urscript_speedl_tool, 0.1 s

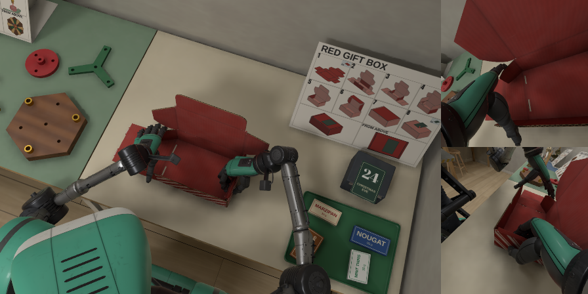R 61 1189 377, -15 93 -34, -93 -2 37, 11, tips 17 36 122, 20 61 125, 4 63 125, -12 65 121, -27 64 109. L -158 1171 467, 9 99 -9, -6 -9 -99, 96, tips -5 27 113, 27 -142 98, 4 -153 102, -17 -145 98, -39 -123 85. Base. Camera 1226, 2 92 40, 100 -2 0

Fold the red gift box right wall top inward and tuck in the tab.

speedl(in_tool([0.000, 0.000, 0.000, 0.00, 0.00, 0.00]), a=5) # right
rq_move(255) # right
set_thumb([0.000, 0.000, 0.000]) # right
set_index([0.000, 0.000, 0.000]) # right
set_middle([0.000, 0.000, 0.000]) # right
set_ring([0.000, -0.009, -0.004]) # right
set_little([0.000, 0.000, 0.000]) # right
speedl(in_tool([0.000, 0.000, 0.000, 0.00, 0.00, 0.00]), a=5) # left
rq_move(0) # left
set_thumb([0.000, 0.000, 0.000]) # left
set_index([0.001, 0.002, 0.011]) # left
set_middle([0.000, 0.000, 0.000]) # left
set_ring([0.000, 0.000, 0.000]) # left
set_little([0.000, 0.000, 0.000]) # left
set_base([0.000, 0.000, 0.00])
